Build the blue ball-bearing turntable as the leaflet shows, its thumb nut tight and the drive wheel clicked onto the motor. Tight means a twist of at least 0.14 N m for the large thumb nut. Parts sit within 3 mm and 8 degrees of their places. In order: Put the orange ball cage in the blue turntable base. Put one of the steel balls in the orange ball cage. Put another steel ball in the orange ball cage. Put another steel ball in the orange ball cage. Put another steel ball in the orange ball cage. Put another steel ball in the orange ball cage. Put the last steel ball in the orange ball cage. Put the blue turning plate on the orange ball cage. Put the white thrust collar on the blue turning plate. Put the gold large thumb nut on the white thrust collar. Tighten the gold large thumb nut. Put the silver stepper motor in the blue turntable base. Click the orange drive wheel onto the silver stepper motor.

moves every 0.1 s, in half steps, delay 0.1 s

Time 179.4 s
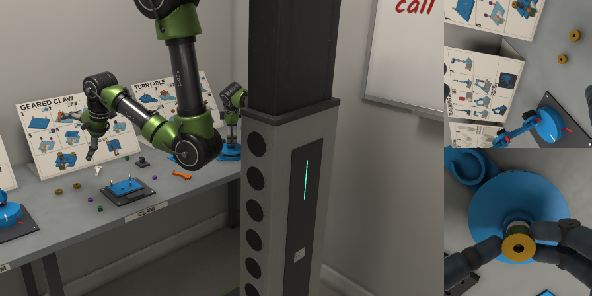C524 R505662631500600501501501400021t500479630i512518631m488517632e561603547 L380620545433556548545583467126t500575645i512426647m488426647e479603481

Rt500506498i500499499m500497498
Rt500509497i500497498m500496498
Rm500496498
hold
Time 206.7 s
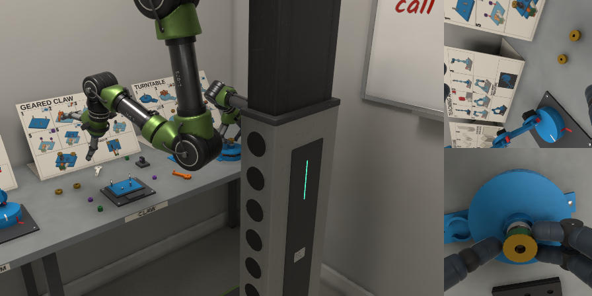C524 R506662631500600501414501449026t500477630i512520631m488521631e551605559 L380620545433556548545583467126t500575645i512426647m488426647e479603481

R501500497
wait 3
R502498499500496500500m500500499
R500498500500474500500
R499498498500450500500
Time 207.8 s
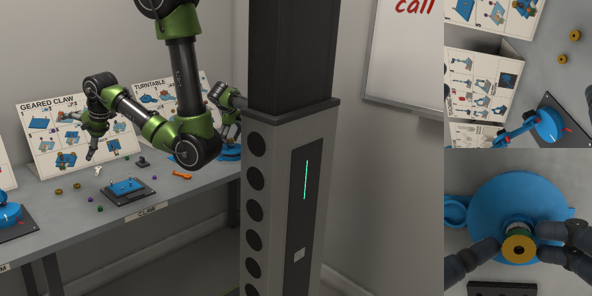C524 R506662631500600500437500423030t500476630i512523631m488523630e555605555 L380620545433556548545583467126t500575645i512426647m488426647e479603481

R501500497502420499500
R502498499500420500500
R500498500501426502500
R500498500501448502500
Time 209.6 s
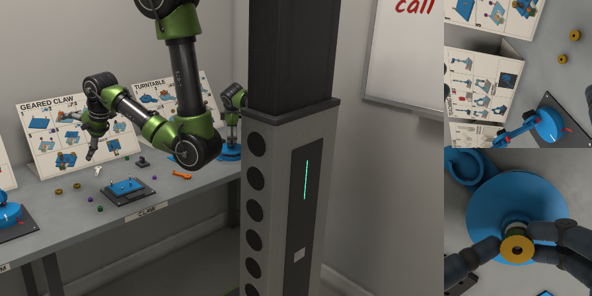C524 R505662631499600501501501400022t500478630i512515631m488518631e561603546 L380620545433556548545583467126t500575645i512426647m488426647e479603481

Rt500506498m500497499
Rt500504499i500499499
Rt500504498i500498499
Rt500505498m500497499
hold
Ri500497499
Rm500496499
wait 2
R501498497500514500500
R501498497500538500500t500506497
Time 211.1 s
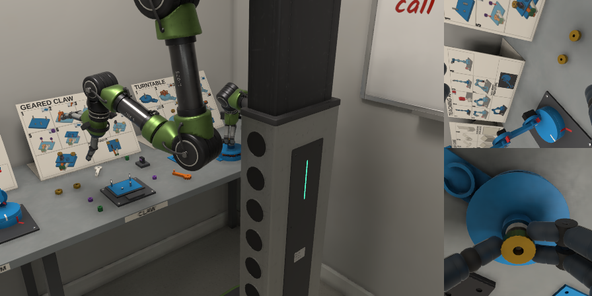C524 R505662631499600501473500404019t500480629i512516630m488517631e559604549 L380620545433556548545583467126t500575645i512426647m488426647e479603481

R500498500500580500500
R502498499500580500500
R500498500500580500500
R500498500499566498500
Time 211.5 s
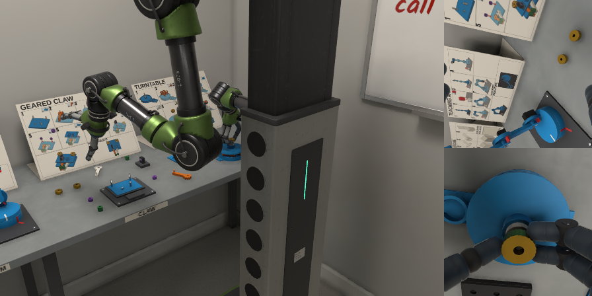C524 R505662631499600501433500426019t500480629i512516630m488517631e554605555 L380620545433556548545583467126t500575645i512426647m488426647e479603481

R500498500499540498500
hold
hold
hold
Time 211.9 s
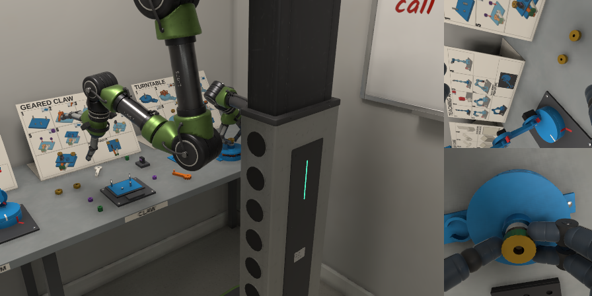C524 R505662631500600502414501449019t500480629i512516630m488517631e551605559 L380620545433556548545583467126t500575645i512426647m488426647e479603481

R502500499500500500500t500504498i500497499m500496498
Rt500501500i500499500m500499500
Rt500499500i500501500m500501500
Rt500498500i500502500m500502500
Rt500497500i500503500m500503500
Rt500497500i500504500m500503500
hold
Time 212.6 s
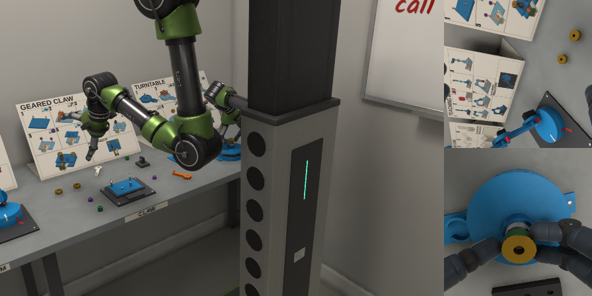C524 R505663631500600502414501449025t500477629i512519631m488520631e550605559 L380620545433556548545583467126t500575645i512426647m488426647e479603481

R501498497i500503500m500503500
hold
Ri500502500
hold
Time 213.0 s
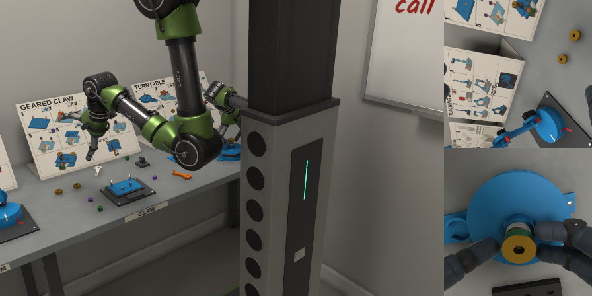C524 R505662631500600501414501449030t500476629i512523631m488523631e551605559 L380620545433556548545583467126t500575645i512426647m488426647e479603481

hold
R502500499500486500500
R502500499500462500500
R501498497500438500500
R501498497500426500500
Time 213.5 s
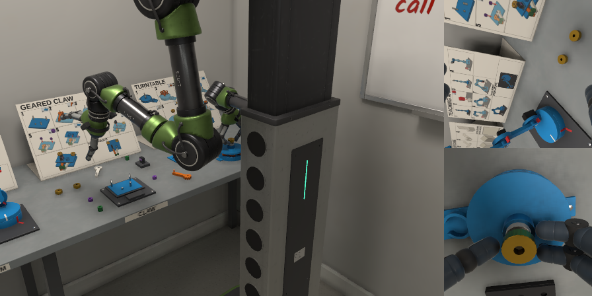C524 R506663631500600501421501439030t500476629i512523631m488523631e551605558 L380620545433556548545583467126t500575645i512426647m488426647e479603481

R499498498501422502500
R502498499503420501500
R502500499503420501500
R502498499503420501500
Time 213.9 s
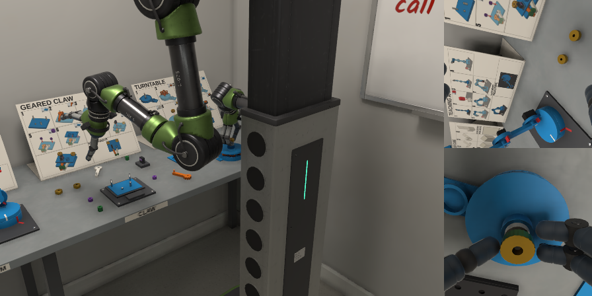C524 R505662631499600501456500410030t500476629i512523631m488523631e557604553 L380620545433556548545583467126t500575645i512426647m488426647e479603481

R502498499500422500500
R502498499502436499500
R500498500503460501500
hold
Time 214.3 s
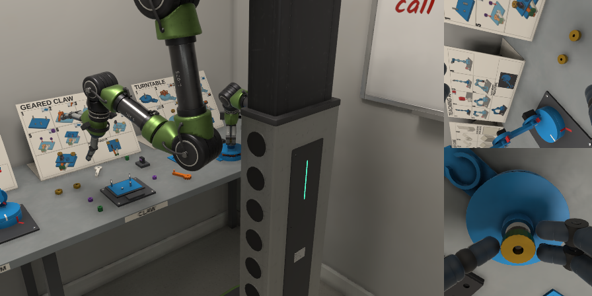C524 R505662631499600501497501400030t500476629i512523631m488523631e560603547 L380620545433556548545583467126t500575645i512426647m488426647e479603481

hold
hold
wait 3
Rt500505500i500495500m500495500
hold
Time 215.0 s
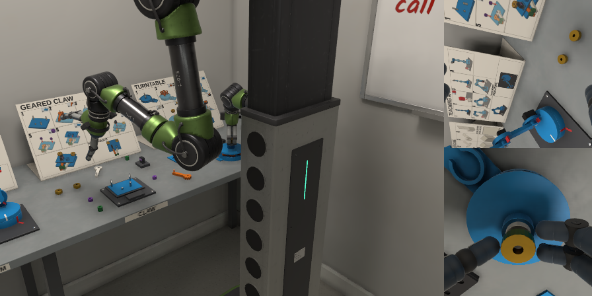C524 R505662631499600501501501400030t500476629i512523631m488523631e561603546 L380620545433556548545583467126t500575645i512426647m488426647e479603481

Rt500505500i500495500m500495500
Rt500499500i500495500m500495500
Rt500499500i500495500m500495500
Rt500501500i500499500m500499500
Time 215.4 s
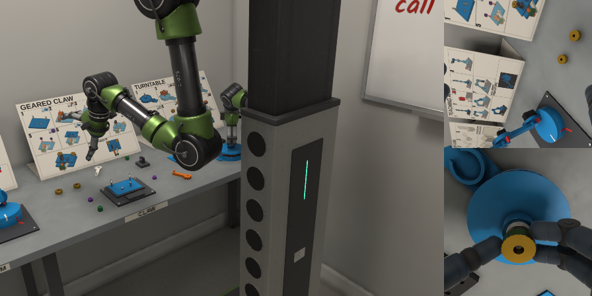C524 R505662631499600501501501400022t500479630i512517631m488517631e561603546 L380620545433556548545583467126t500575645i512426647m488426647e479603481

Rt500504499i500499499m500499499
R502500499t500507497i500498498m500497498
Rt500507497i500497498
Rm500496498
Rt500506497i500496498
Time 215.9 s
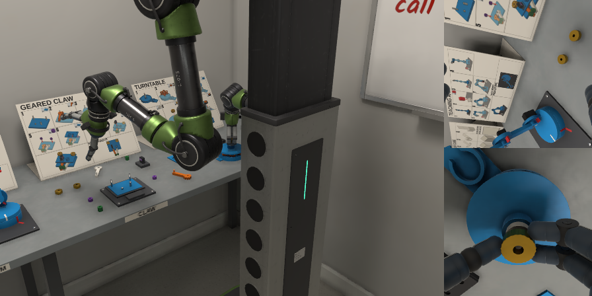C524 R505662631499600501501501400020t500480629i512517630m488517631e561603546 L380620545433556548545583467126t500575645i512426647m488426647e479603481

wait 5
R502498499
hold
hold
R501498497500504500500
R501498497500526500500
R501498497500550500500
R502500499500570500500
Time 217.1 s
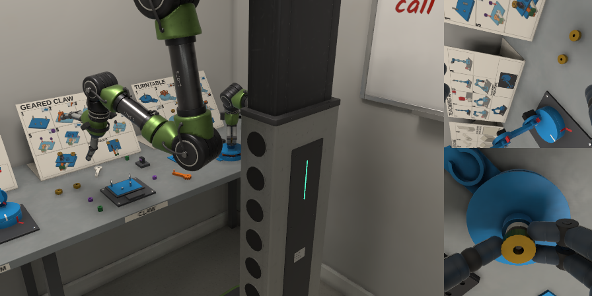C524 R505662631499600501498501400019t500480629i512516630m488517631e561603547 L380620545433556548545583467126t500575645i512426647m488426647e479603481

R502498499500578500500
R500498500500580500500
R500498500500580500500
R500498500500580500500
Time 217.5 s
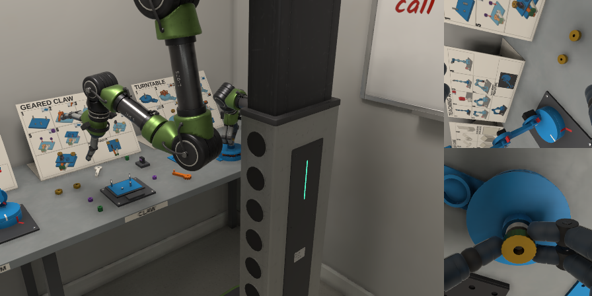C524 R505663631499600501457501410019t500480629i512516630m488517631e558604552 L380620545433556548545583467126t500575645i512426647m488426647e479603481

R502498499500580500500
R502498499500574500500
R500498500499552498500
R502498499499528498500
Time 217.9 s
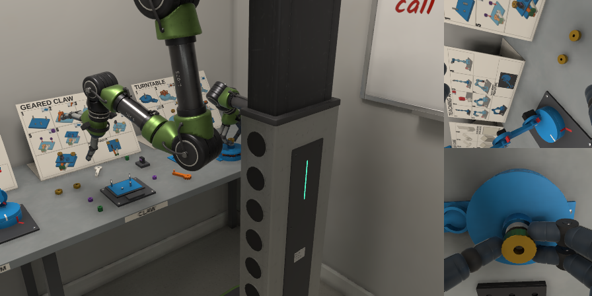C524 R505663631499600502421500439019t500480629i512516630m488517631e552605557 L380620545433556548545583467126t500575645i512426647m488426647e479603481

hold
hold
hold
Rt500504498i500497499
Rt500501500i500499500m500499500
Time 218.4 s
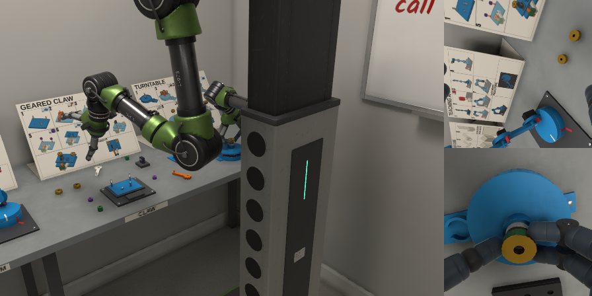C524 R505663631500600502414501449020t500480629i512517630m488517631e550605559 L380620545433556548545583467126t500575645i512426647m488426647e479603481

Rt500499500i500501500m500501500
Rt500498500i500502500m500502500
Rt500497500i500503500m500503500
Rt500497500i500503500m500503500
Rm500503500
Ri500503500m500503500
